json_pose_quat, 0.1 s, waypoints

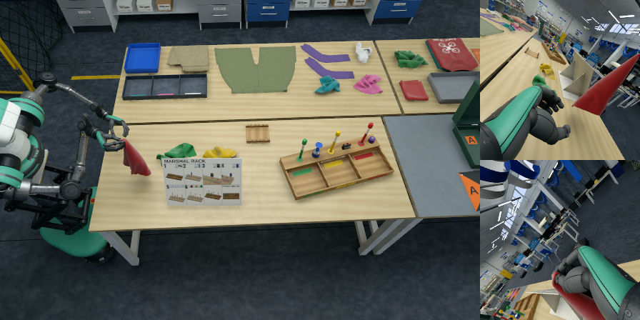R 584 -32 395, 100 -4 -9, -4 -100 0, 0, tips 14 45 123, 21 51 126, 3 46 125, -12 47 122, -28 49 110. L 485 175 184, 12 -92 -38, -99 -13 0, 36, tips 15 -21 124, 21 -72 125, 4 -73 125, -12 -73 122, -28 -75 109. Base. Camera 1069 -1027 1725, 5 53 -84, 100 -9 0
{"right": {"position": [0.584, -0.032, 0.395], "rotation": [0.014, 0.738, -0.015, 0.674], "gripper": 0.000, "thumb": [0.014, 0.045, 0.123], "index": [0.021, 0.051, 0.126], "middle": [0.003, 0.046, 0.125], "ring": [-0.012, 0.047, 0.122], "little": [-0.028, 0.049, 0.110]}, "left": {"position": [0.485, 0.175, 0.184], "rotation": [0.368, 0.625, -0.547, 0.419], "gripper": 0.036, "thumb": [0.015, -0.021, 0.124], "index": [0.021, -0.072, 0.125], "middle": [0.004, -0.073, 0.125], "ring": [-0.012, -0.073, 0.122], "little": [-0.028, -0.075, 0.109]}, "base": [0.000, 0.000, 0.000]}

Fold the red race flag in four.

{"right": {"position": [0.583, -0.032, 0.395], "rotation": [0.012, 0.737, -0.017, 0.675], "thumb": [0.020, 0.077, 0.104], "index": [0.019, 0.028, 0.114], "middle": [0.005, 0.037, 0.119], "ring": [-0.012, 0.048, 0.122], "little": [-0.027, 0.049, 0.110]}, "left": {"position": [0.485, 0.174, 0.184], "rotation": [0.367, 0.625, -0.548, 0.417], "thumb": [0.015, -0.022, 0.124]}}
